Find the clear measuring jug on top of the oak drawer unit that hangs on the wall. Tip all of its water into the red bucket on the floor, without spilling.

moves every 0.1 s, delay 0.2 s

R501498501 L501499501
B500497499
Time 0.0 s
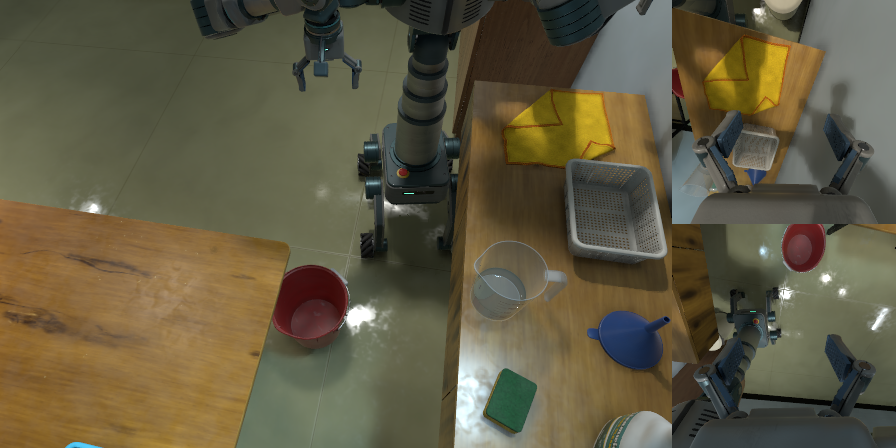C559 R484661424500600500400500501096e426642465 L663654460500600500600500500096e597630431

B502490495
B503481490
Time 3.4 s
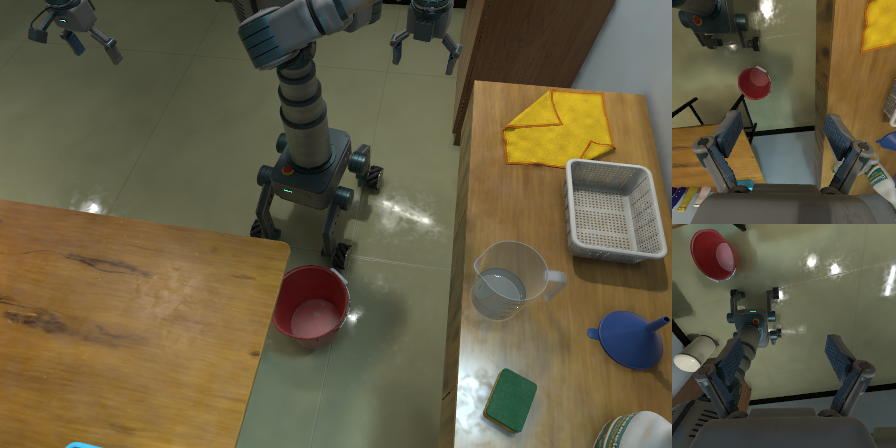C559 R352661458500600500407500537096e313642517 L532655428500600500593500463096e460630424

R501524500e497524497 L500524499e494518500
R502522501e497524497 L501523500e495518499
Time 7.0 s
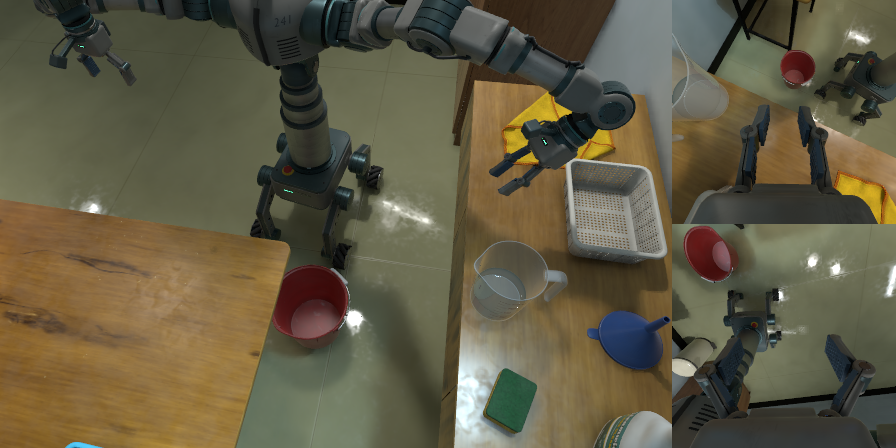C559 R353676458500600500407500537096e311658516 L571686377437576485476499597036e537628425

L516502477494473507500
L517503477494473506500
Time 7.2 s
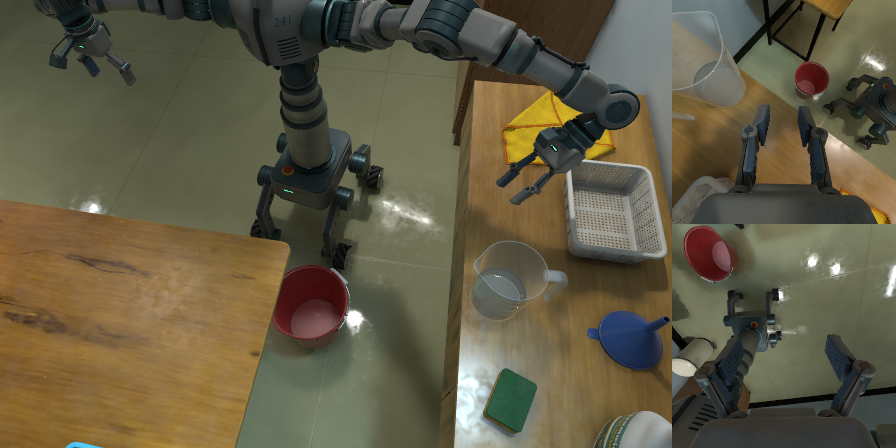C559 R353676458500600500407500537096e311658516 L575687372437572470456499590036e541629426

L517503478494472506500
L518503477493472506500
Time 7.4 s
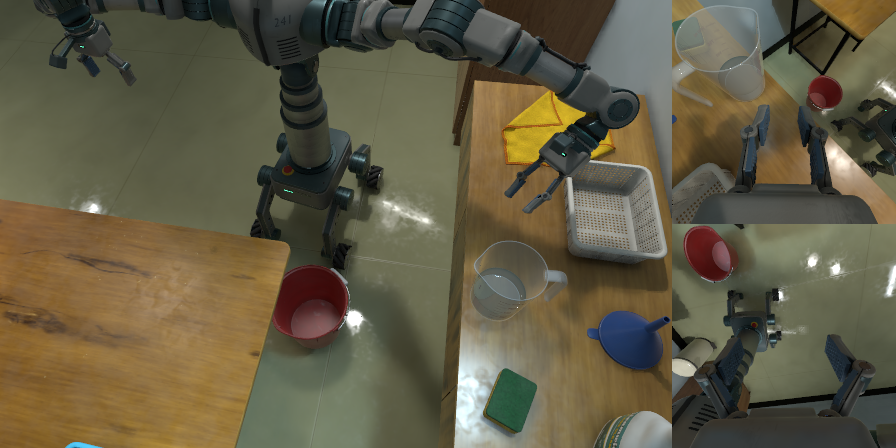C559 R353676458500600500407500537096e311658516 L579688366441567455439500580036e543630427

L518504477492473505500
L517504477492473504500
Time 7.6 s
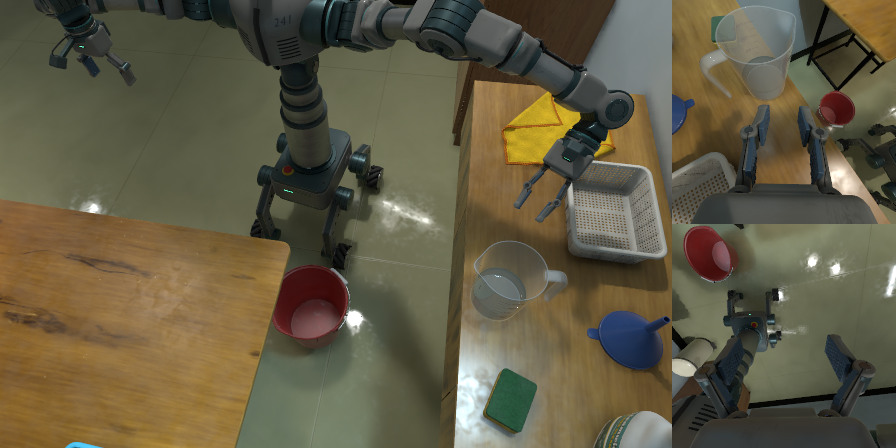C559 R353676458500600500407500537096e311658516 L583690361448562441424499565036e543630427

L515503479492474503500
L512502483493478502500e492495499
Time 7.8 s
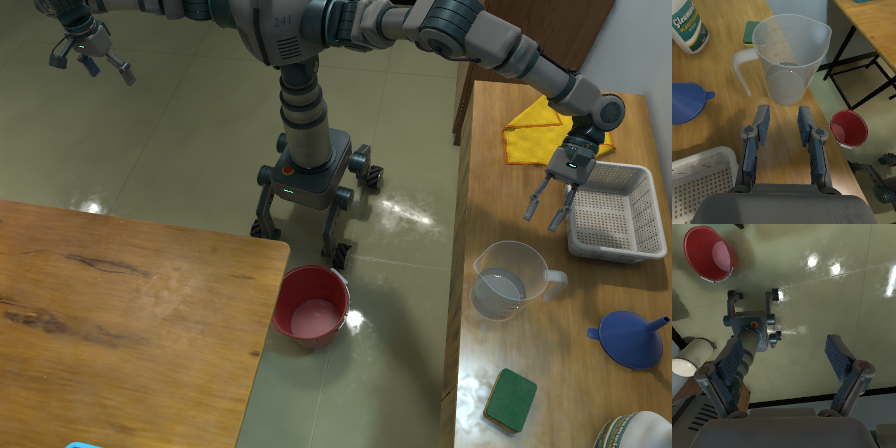C559 R353676458500600500407500537096e311658516 L587691356459556428413499549036e543630427

L511501487495482501500e495496500
L508500491496487500500e494498498
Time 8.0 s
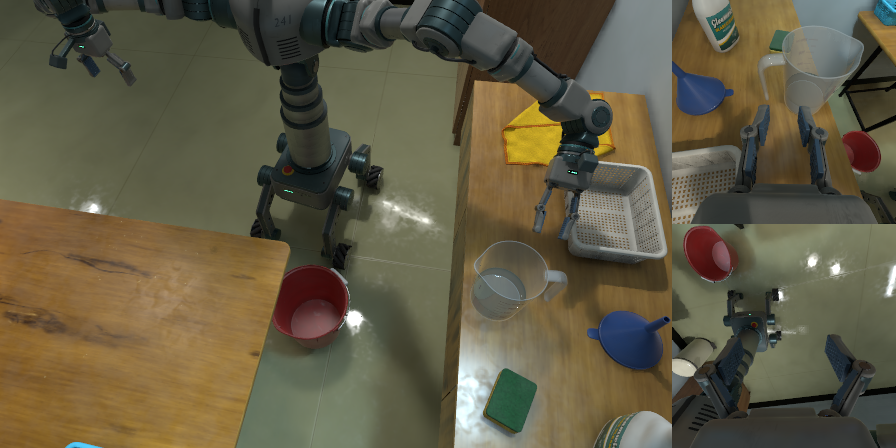C559 R353676458500600500407500537096e311658516 L591692351472551419405499532036e541629426

L505499496497492500500
L502498499499496499500
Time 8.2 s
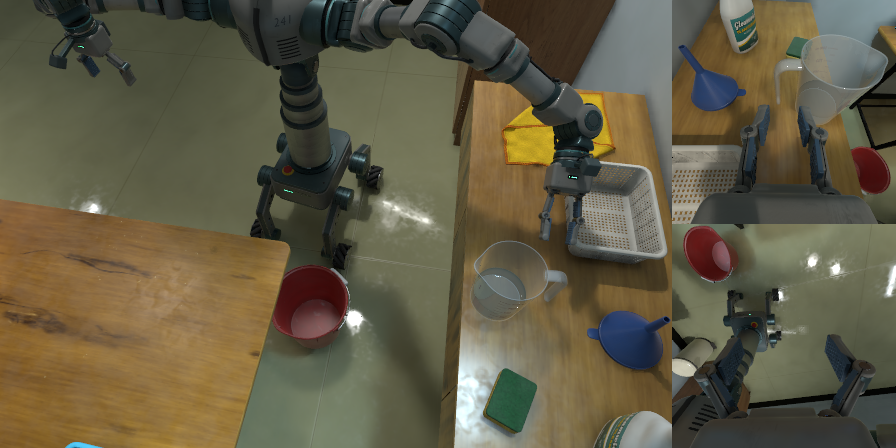C559 R353676458500600500407500537096e311658516 L593693349481548414402499521036e541628427

hold
L500498501
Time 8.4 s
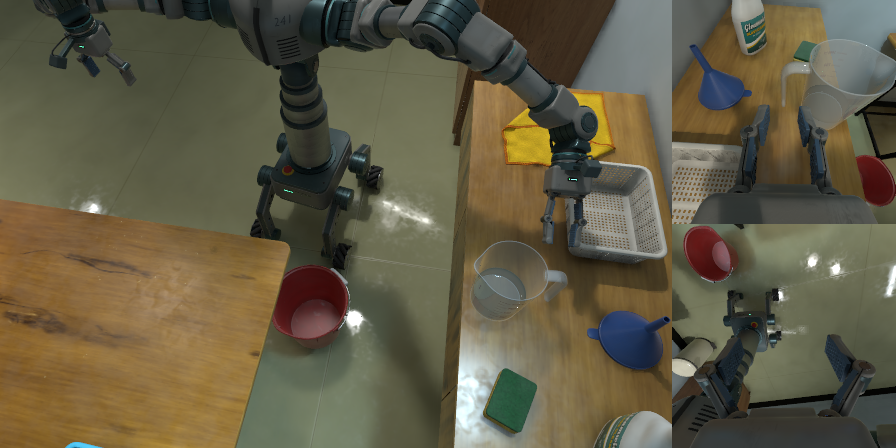C559 R353676458500600500407500537096e311658516 L594693348485547413401499517036e540628426

hold
hold
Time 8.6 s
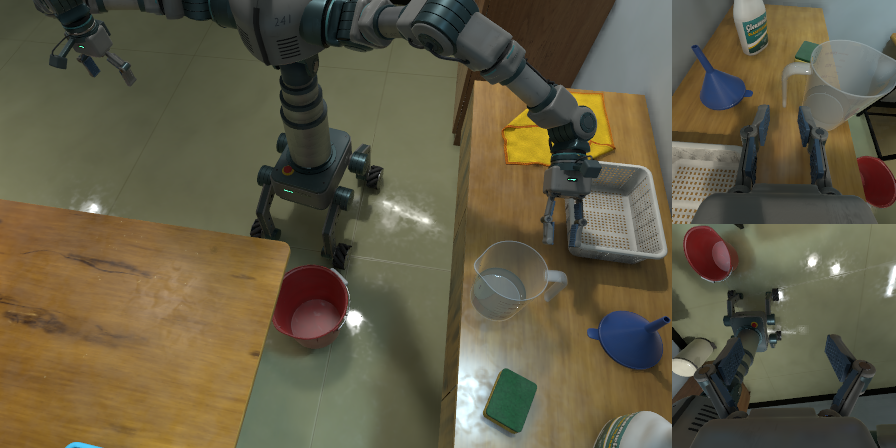C559 R353676458500600500407500537096e311658516 L594693348486547413401500516036e539628426

L499500498
L498503492500499500500
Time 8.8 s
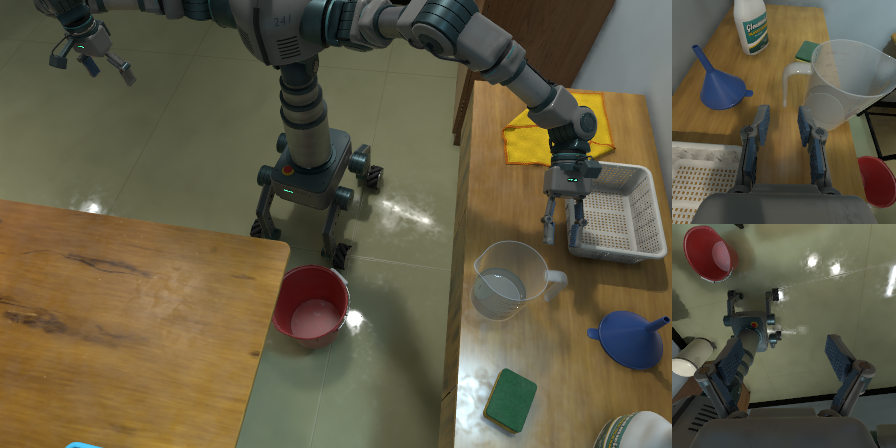C559 R353676458500600500407500537096e311658516 L594693347486547413401500516036e539628426

L496507482
L495511474499499500500
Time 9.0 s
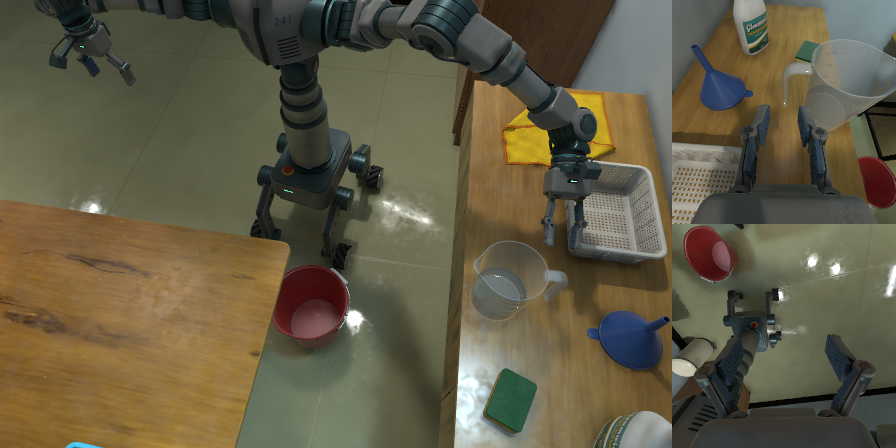C559 R353676458500600500407500537096e311658516 L594694346486547413401500516036e539628426

L495514470
L495515471500499500500
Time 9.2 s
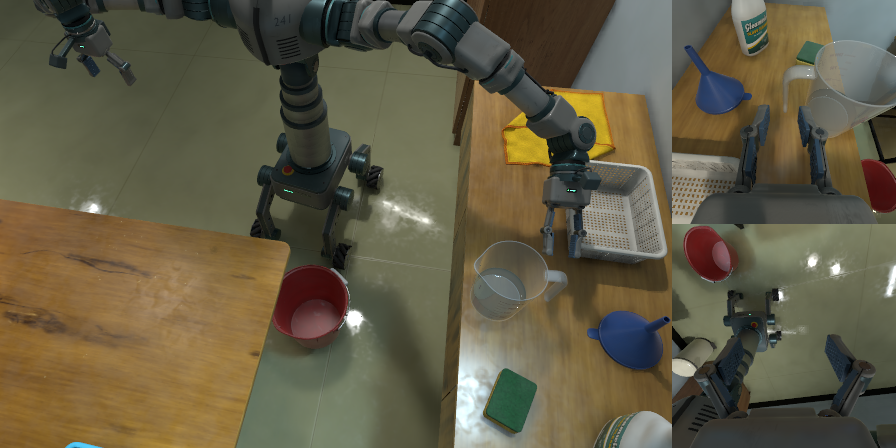C559 R353676458500600500407500537096e311658516 L593696341487547413401500515036e539631424

L495512475
L496509479499499500464e502520493
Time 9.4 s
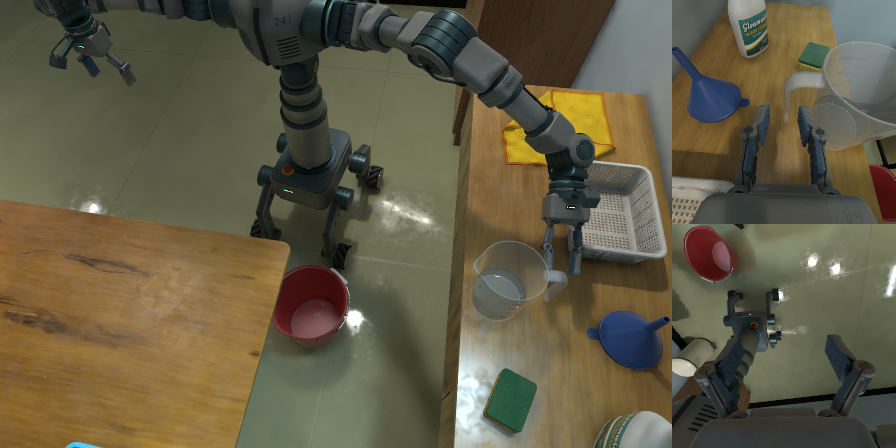C559 R353676458500600500407500537096e311658516 L593700334487547413401500515036e540636421

R499499502 L497505486e502514496
L498502493e501510497
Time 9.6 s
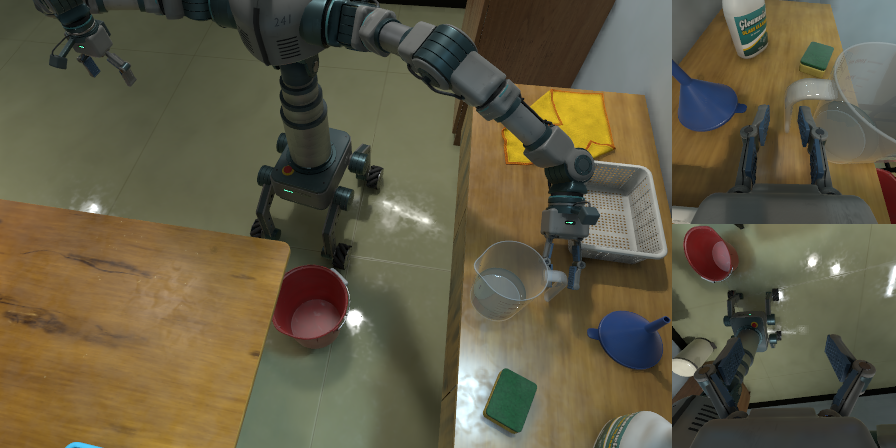C559 R353676458500600500407500537096e311658516 L592703329487547413401500514036e540641419

L499500498
hold
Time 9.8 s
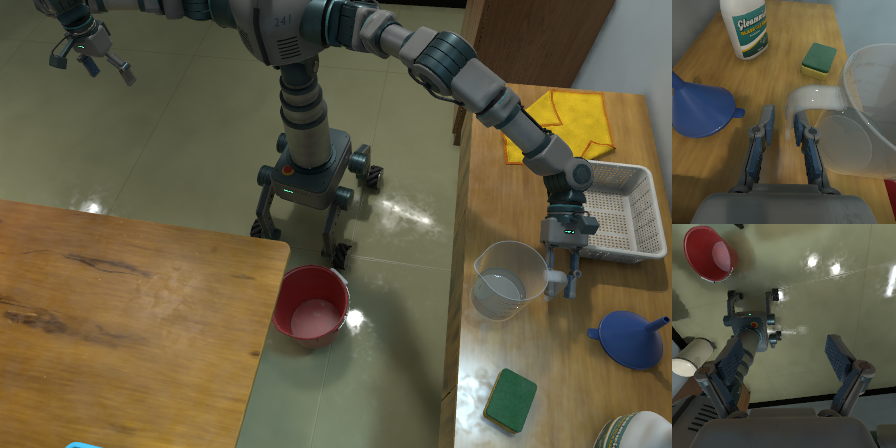C559 R353676458500600500407500537096e311658516 L592705326487547412401500514015e541644418

hold
hold
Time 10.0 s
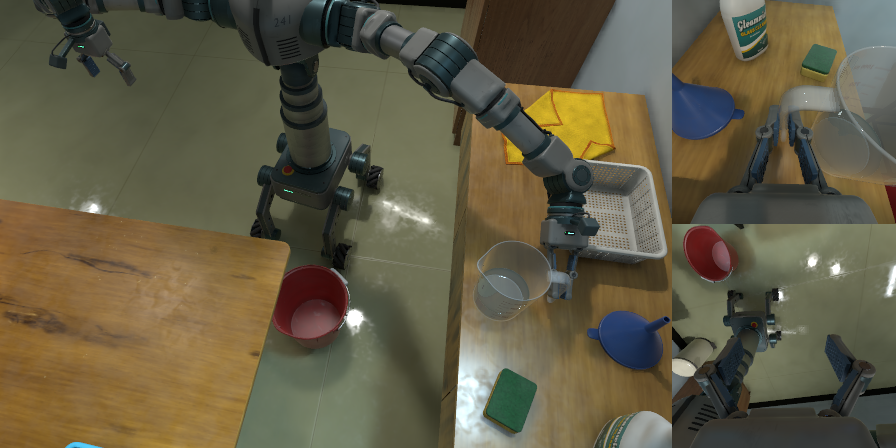C559 R353676458500600500407500537096e311658516 L592705325487547412401499514009e541645418

hold
hold
L499497501
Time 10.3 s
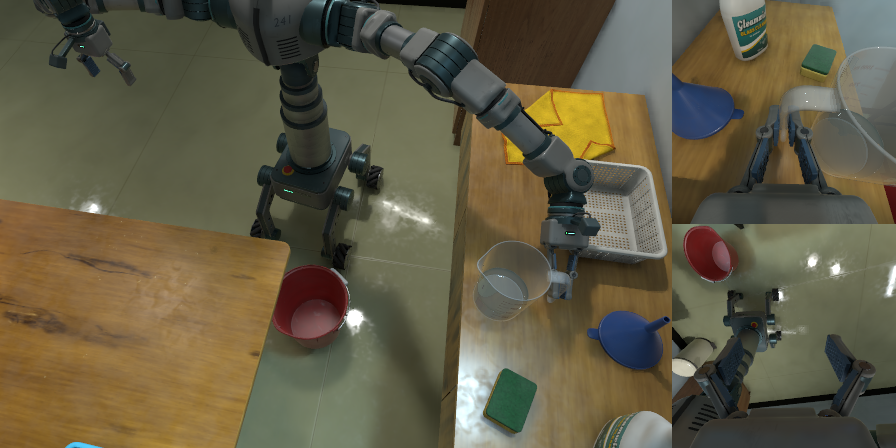C559 R353676458500600500407500537096e311658516 L592705325487546412401498514009e541645418

L499494501
L499487501
L499480501
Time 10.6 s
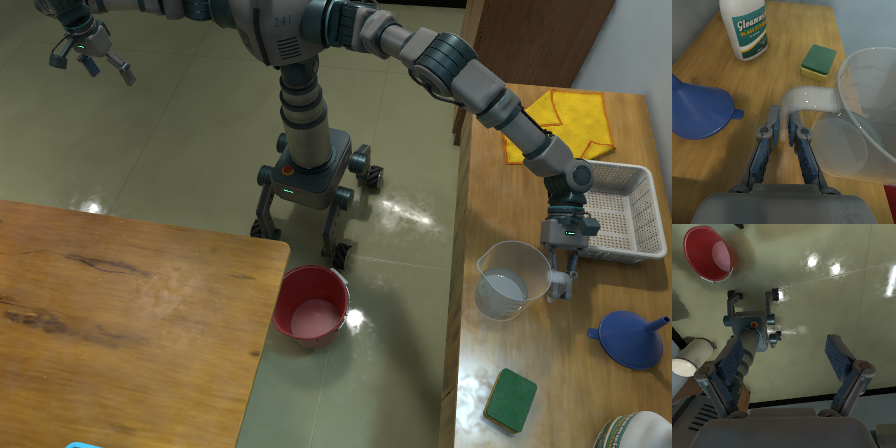C559 R353676458500600500407500537096e311658516 L591704325487547412401499514009e541645418

L498476501
L497476502
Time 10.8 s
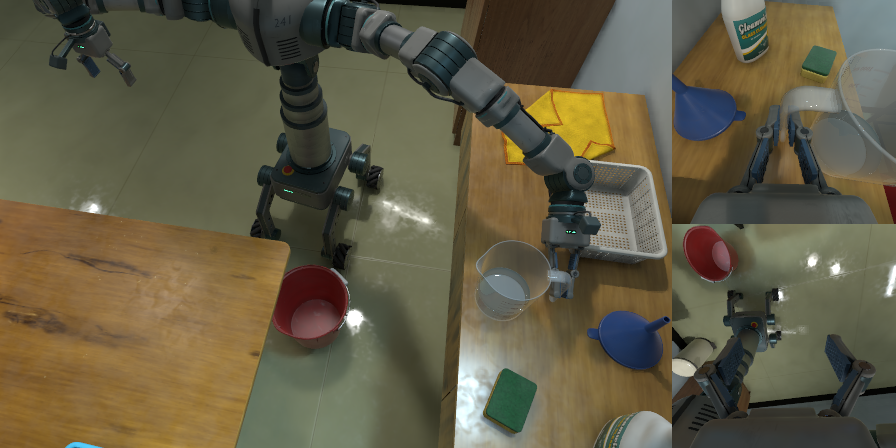C559 R353676458500600500407500537096e311658516 L592702325488547412401501514009e541644418

L498481502
L498487501
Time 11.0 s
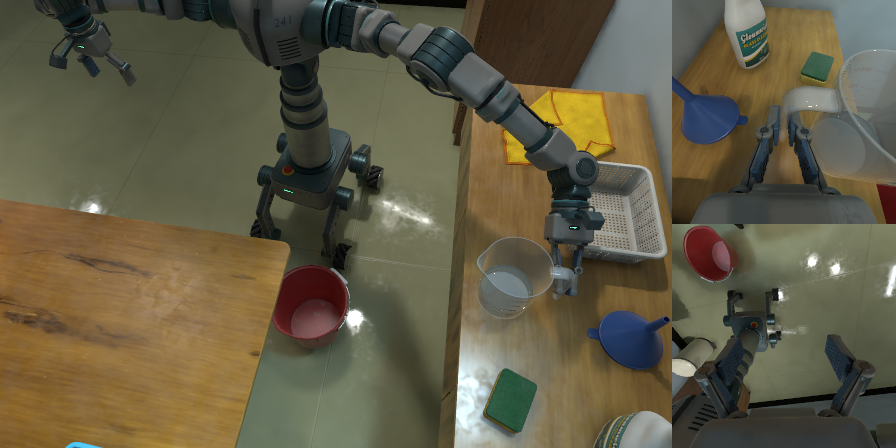C559 R353676458500600500407500537096e311658516 L592698325488547413401501514009e539642418

L499493502
hold
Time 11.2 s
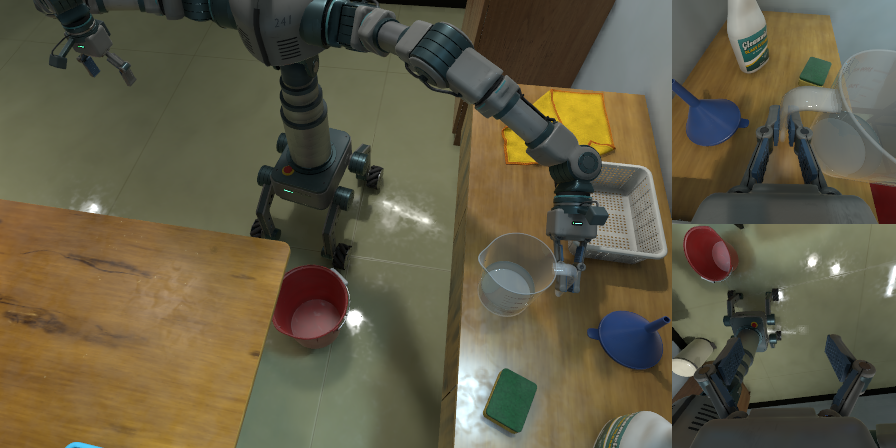C559 R353676458500600500407500537096e311658516 L591695325488547412401501514009e538640419

L499496502500500502500
L499496502
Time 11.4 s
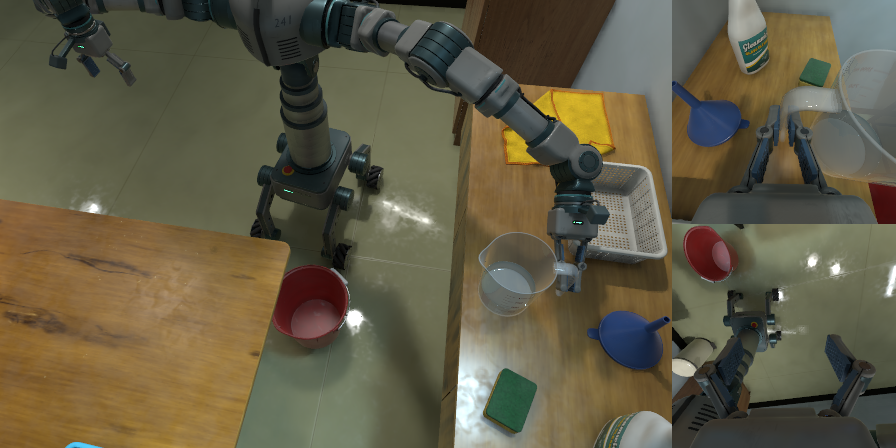C559 R353676458500600500407500537096e311658516 L591694325488547412401501514009e538639419

hold
hold
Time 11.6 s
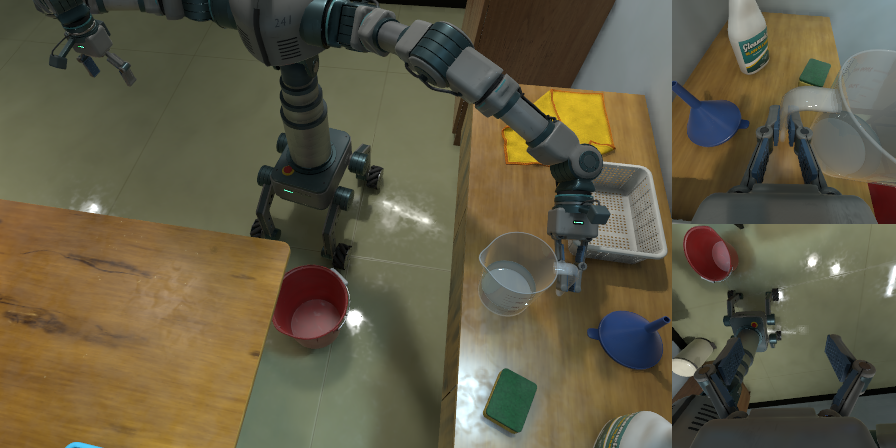C559 R353676458500600500407500537096e311658516 L591694325488547412401500514009e538639419

L499497502500500502500
L497497503
L494496503
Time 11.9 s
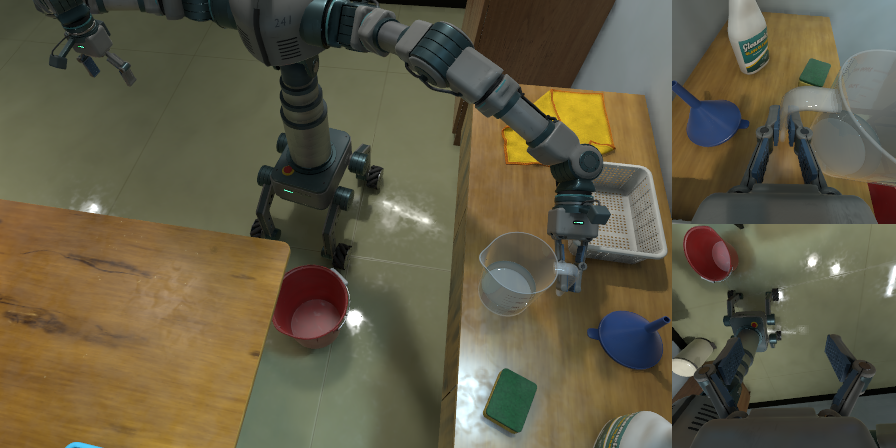C559 R353676458500600500407500537096e311658516 L591694325488547412401500514009e538639419

L488496502500501501500e495497499
L481496502e492494498
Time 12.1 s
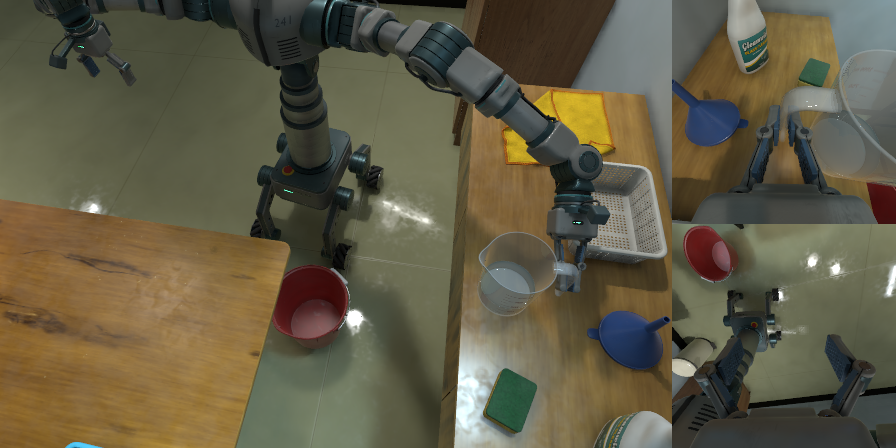C559 R353676458500600500407500537096e311658516 L591694325488547412401500514009e538639419

L473497501500502502500e486492499
L465499502501503502500e481491498
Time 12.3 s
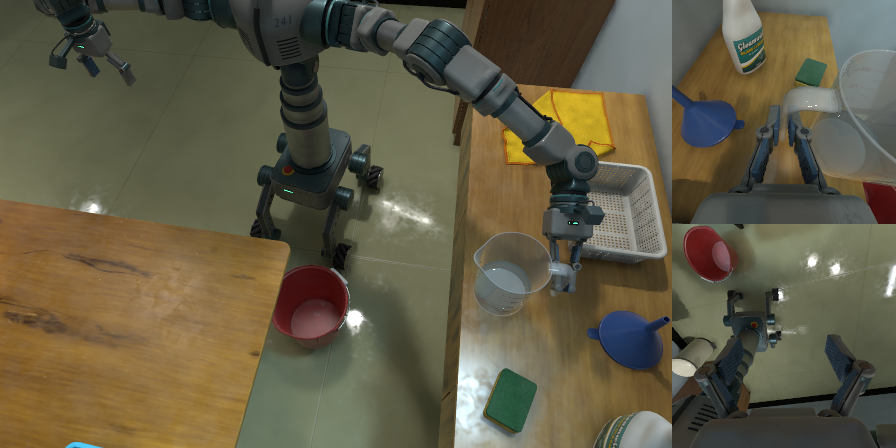C559 R353676458500600500407500537096e311658516 L588694325487547412401500514009e537638419

L458500503501504501500e477489498
L454500505500504501500e475487499
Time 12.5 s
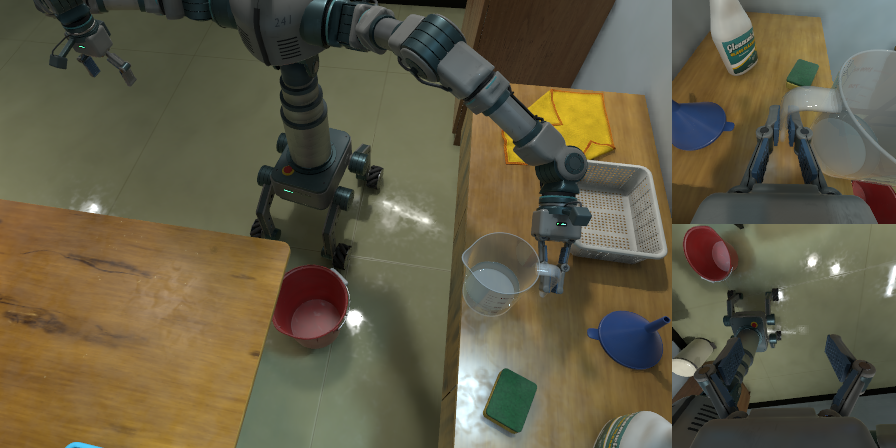C559 R353676458500600500407500537096e311658517 L582695324486547413401500516009e534635419

L452503505500504502500e475490499
L451505504501505502500e476493499
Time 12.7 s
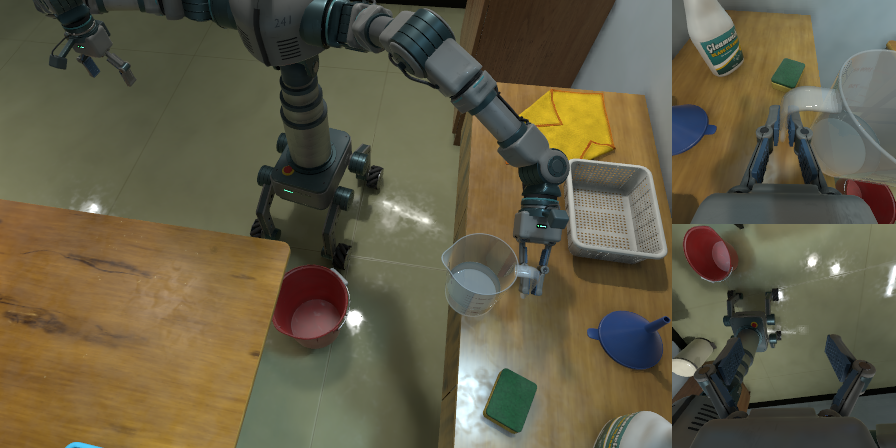C559 R353676458500600500407500537096e311658516 L572695324484547413402500518009e528632418

L451508503501505502500
L453510503500505502500e468505492
